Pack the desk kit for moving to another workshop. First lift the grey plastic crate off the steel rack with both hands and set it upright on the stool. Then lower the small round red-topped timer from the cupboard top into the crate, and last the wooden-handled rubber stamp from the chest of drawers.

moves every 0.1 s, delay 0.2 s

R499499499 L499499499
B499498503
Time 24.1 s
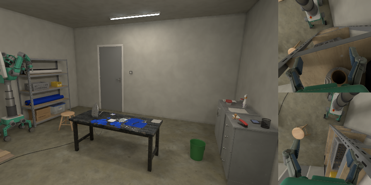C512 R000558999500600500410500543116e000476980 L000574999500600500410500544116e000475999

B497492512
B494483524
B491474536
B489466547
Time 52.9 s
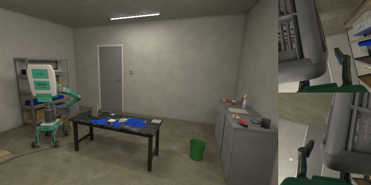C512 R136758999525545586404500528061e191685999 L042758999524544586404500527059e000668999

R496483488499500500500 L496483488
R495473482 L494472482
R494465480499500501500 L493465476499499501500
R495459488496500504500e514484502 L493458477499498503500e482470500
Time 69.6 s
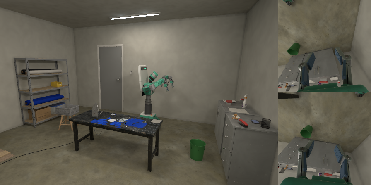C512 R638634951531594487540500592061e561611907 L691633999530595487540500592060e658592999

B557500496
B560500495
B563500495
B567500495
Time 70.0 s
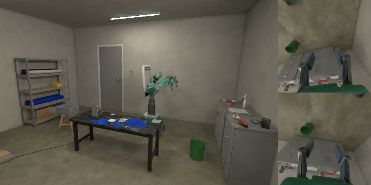C512 R657634941530594486541500591061e579611898 L711633999530595486541500591059e680592999

B569500495
B572500494
B573500494
B575500494
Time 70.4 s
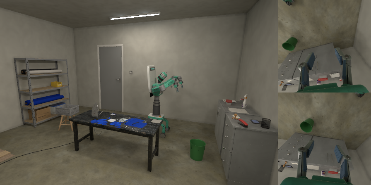C512 R681634929530594486542500591061e602610886 L737633999529595486543500591059e707592999

B575500494
B577501494
B578501494
B577500494
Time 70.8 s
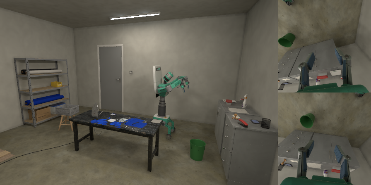C512 R708634914530594485544500590061e628610873 L766633999529595485544500590059e737592999

B577500494
B576500494
B575500494
B573500495
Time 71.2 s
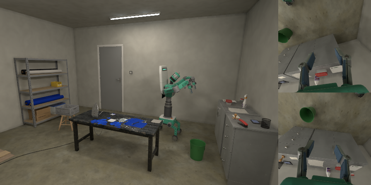C512 R735634898529594485546500589061e655610859 L795633999529595485546500589059e768592999

B572500495
B570500494
B568500494
B565500495
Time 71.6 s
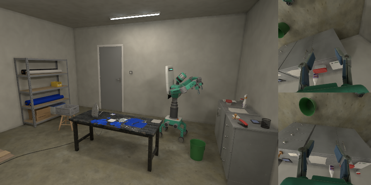C512 R761634883529594484547500588061e680610845 L823633998528595485547500588060e798592999

B562500496
B558500496
B555500495
B551500496
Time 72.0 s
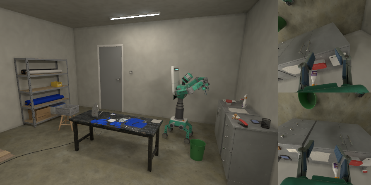C512 R784634869529594484548500588061e703610832 L848633983528595484548500587060e824592999

B548500496
B543500497
B538501497
B533501497
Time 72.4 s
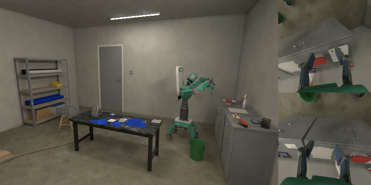C512 R802634857529594484549500587061e720610821 L867633971528595484550500587059e845592999

B528500498
B524500498
B519500498
B513500499
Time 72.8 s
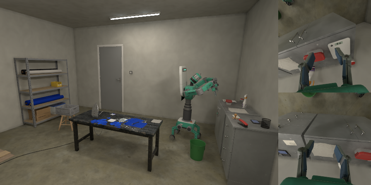C512 R814634850529594483550500587061e732610815 L880633963528595484550500586059e858592999

B508500500
hold
hold
hold
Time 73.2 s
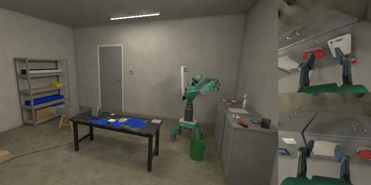C512 R819634846529594483550500586061e737610811 L885633959528595483551500586060e864592999

B501500500
B510502500
B524504500
B539507500
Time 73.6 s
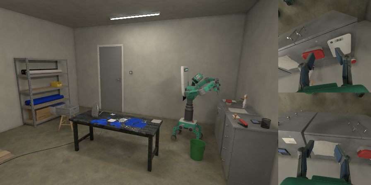C512 R819634846529594483550500586061e737610811 L885633959528595483551500586059e864592999

B550509500
B555510499
B553509499
B545508500
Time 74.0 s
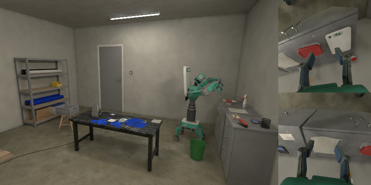C512 R833634841529594483550500586061e751611806 L899633954528595484551500586059e878592999

B534506500
B517503500
hold
hold
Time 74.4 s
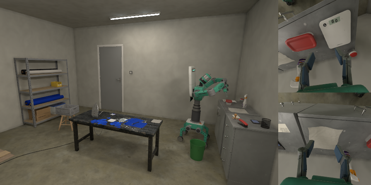C512 R852634834528594483551500586061e769610800 L918633947527595483551500586059e896592999

hold
hold
hold
hold
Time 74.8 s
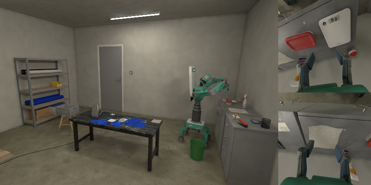C512 R852633834529594483551500586061e770610799 L918633947528595483551500586059e897592999

hold
hold
R496500490500502500509 L506501502500500500536
R491502479500505500500 L514504504500499499500
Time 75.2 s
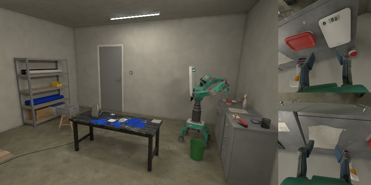C512 R852634834529594483551500586061e770610799 L919633947528595483551500586060e897592999

R487504466500508500500 L523507506499498499500
R484504457500510500500 L529509507499498499500
R482505451500511500500 L534510509499498499500
R481505449499512500500 L535510509499498498500
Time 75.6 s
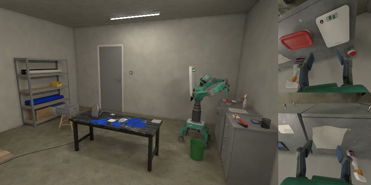C512 R849635826527594481556500583070e765612798 L924635948529594483550500587075e898594999

R480506448499512500500e476513496 L535510509500498498500
R480505448499512500500e479513497 L535511508500498498500
R481506448500512500500e481511498 L535511508499498498500
R481506449499512500500e484508499 L535511509499497498500
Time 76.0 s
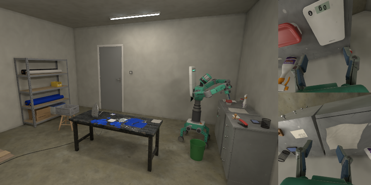C512 R842638804524594477569500572070e753617796 L939640952530594484547500588095e900598999

R481506449499513500500e487508499 L536510510499497498500
R481505450499513499500 L535511509499498498500
R482505449499512499500 L535511509499498498500
R481505449499512500500 L535511509499498498500
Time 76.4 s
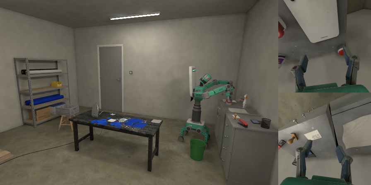C512 R834641782519594473581500559070e745621795 L955645955533593484544500590095e902602999

R481505449499512500500 L536510509499498497500
R481505449499512500500 L536511509499498497500
R481505449499512500500 L535511509500497498500
R482504450499512500500 L534510509500497498500
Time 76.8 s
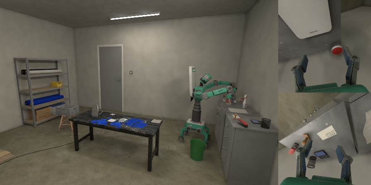C512 R826645757514594470591500542070e741623795 L972651959536592484541500591095e905606999

R484504453499511500500 L532509508499498498500
R485503458498510500500e514502499 L530508508499499498500
R489502469498508499500 L523506507499499498500
R492501478499506499500 L515504504
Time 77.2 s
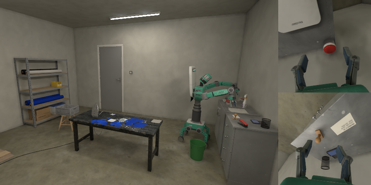C512 R819647738509594469596500528070e743622795 L985655962538591485538500592095e907608999

R496498490499503500500 L507500502
R499497498 L502499502
L500499502500499500500
L499499502
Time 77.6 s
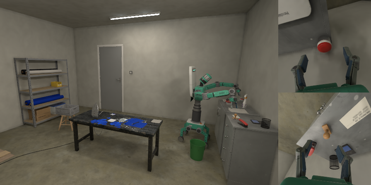C512 R815649727507594467598500519070e747623795 L992658964539591484538500593095e908611999

hold
hold
hold
R500497502
